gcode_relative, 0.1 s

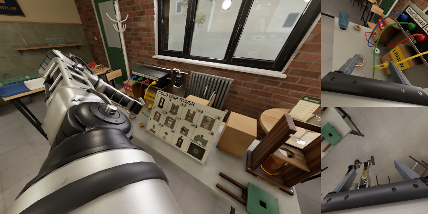R 325 -301 325, 0 0 -100, 0 -100 0, 110. L 231 687 183, 20 85 -48, 94 -4 34, 85. Base. Head 60 35. Camera 84 76 588, 41 71 -58, 87 -50 0

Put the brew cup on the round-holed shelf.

T2 G91 G1 X-8.4 Y4.0 Z-14.4 A3.5 B4.0 C-3.8 S85.3
